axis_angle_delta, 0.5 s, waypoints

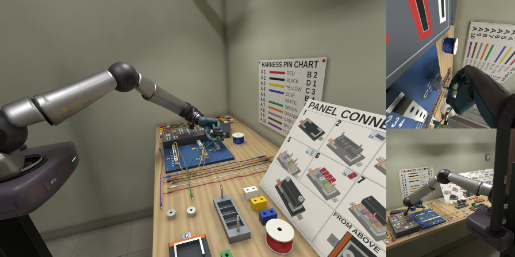R 683 204 56, 0 -82 -57, 100 0 1, 0, tips 16 38 106, 19 53 109, 7 45 62, -10 43 56, -22 41 51. Base. Camera 481 -495 405, 13 93 -35, 98 -18 -12

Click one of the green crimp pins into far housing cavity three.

position: -0.2 0.2 -0.7; rotation: 0.33 0.87 0.36 0.4; thumb: 0.5 1.7 -1.2; index: 0.4 -1.7 -1.3; ring: 0.0 0.0 0.0; little: 0.0 0.0 0.0
base: 0.0 0.0 0.0
